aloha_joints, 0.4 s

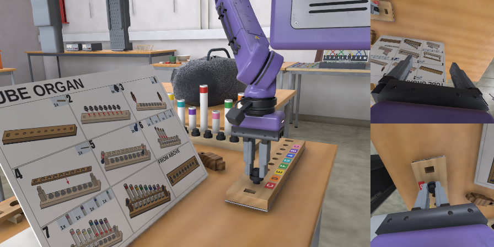R joints 95 -7 49 122 54 61 23, 194 18 59, -1 0 -100, 100 8 -1, 19. L joints 153 106 44 144 -27 -145 103, 301 330 327, 0 0 -100, 0 100 0, 94. Torso joints 819. Base. Camera -26 603 330, 54 -80 -27, -83 -55 -2
[2.676, 1.847, 0.774, 2.510, -0.474, -2.527, 1.799, 1.00, 1.657, -0.121, 0.853, 2.126, 0.935, 1.063, 0.399, 0.20, 0.819, 0.000, 0.000, 0.000]

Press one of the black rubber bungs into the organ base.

[2.678, 1.845, 0.771, 2.508, -0.476, -2.525, 1.797, 1.00, 1.648, -0.126, 0.843, 2.115, 0.925, 1.060, 0.404, 0.00, 0.819, 0.000, 0.000, 0.000]
